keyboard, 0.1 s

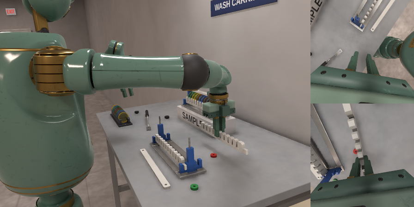R 215 343 839, 1 100 0, 94 -1 35, 12. L -140 212 1063, 19 96 -23, -76 0 -65, 25. Base. Camera 434, -2 24 97, 100 8 0

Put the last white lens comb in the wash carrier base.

R> a21 r12 w3 x4
